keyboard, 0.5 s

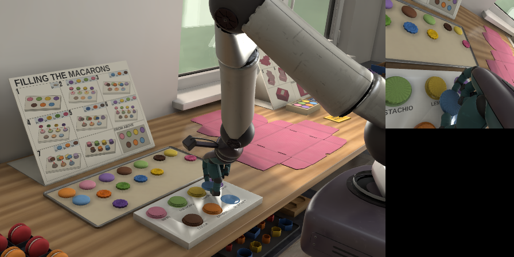R 84 558 1070, 0 100 1, -22 -1 98, 24, tips 16 19 107, 16 74 108, 6 44 69, -10 41 61, -21 40 55. Camera 599, 2 34 94, 100 -7 0

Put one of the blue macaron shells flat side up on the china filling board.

> d37 f13 s2 q4 x3 index 1 -1 -1
